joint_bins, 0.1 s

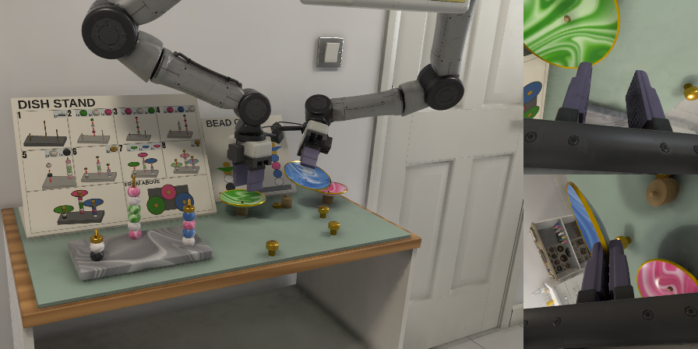R joints 17 22 -69 93 77 -72 -17, 201 17 938, -59 51 -62, 65 -16 -75, 4. L joints 39 49 -119 124 17 -67 25, 141 214 927, 0 0 -100, -98 -22 0, 38. Torso joints 775. Base. Camera -898 745 1304, 84 -46 -29, -46 -88 5

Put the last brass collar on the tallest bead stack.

124 136 129 133 137 131 132 0 128 128 128 128 128 128 128 102 128 128 128 128
